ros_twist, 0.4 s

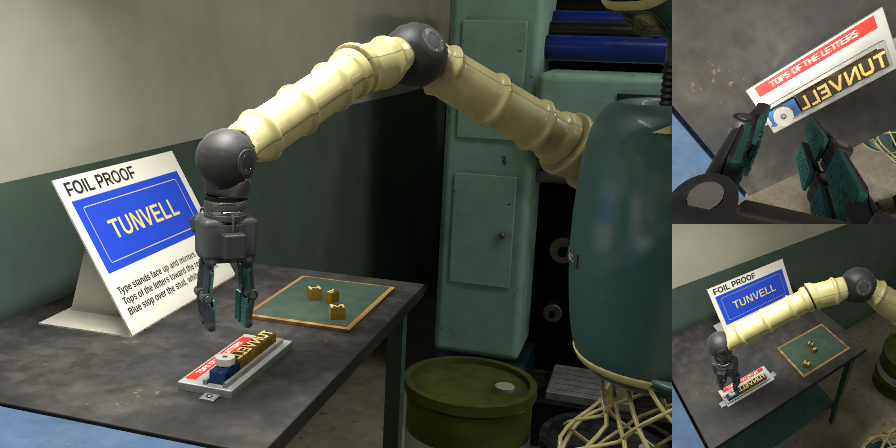R 793 310 117, 1 0 -100, -92 -40 -1, 42. Base. Camera 632 1560 536, 0 -98 -22, -100 -1 2

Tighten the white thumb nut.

twist: {linear: {x: 0.001, y: -0.001, z: 0.112}, angular: {x: 0.00, y: 0.00, z: 0.00}}
gripper: {position: 0.042}
cmd_vel: {linear: {x: 0.000, y: 0.000}, angular: {z: 0.000}}
